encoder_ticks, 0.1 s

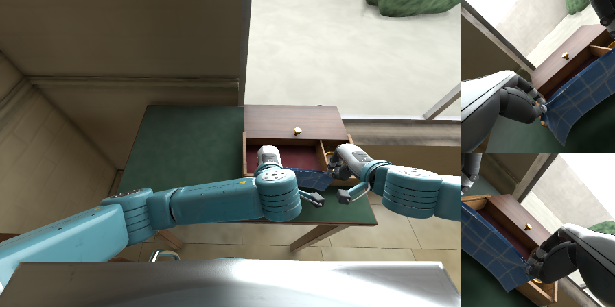R joints 62 77 -99 138 3 -61 91, 373 -283 975, 18 0 -98, 98 -1 18, 0, tips 15 32 124, 21 46 124, 3 44 124. L joints 39 -4 -79 102 -13 -103 75, 370 -96 973, 18 -1 -98, -98 1 -18, 0, tips 17 -46 122, 21 -60 124, 3 -47 123. Torso joints 414. Base. Head 0 57. Camera 107 0 1458, 55 0 -83, 0 -100 0
2749,2920,919,3618,2077,1349,3088,0,15,32,124,21,46,124,3,44,124,2487,2001,1152,3212,1904,875,2903,0,17,-46,122,21,-60,124,3,-47,123,414,0,0,2048,2048,2691

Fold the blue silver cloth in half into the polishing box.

2745,2919,917,3614,2070,1353,3092,0,18,60,113,19,28,115,5,37,119,2496,2004,1141,3206,1915,880,2919,0,18,-67,111,20,-47,120,5,-41,120,414,0,0,2048,2047,2691
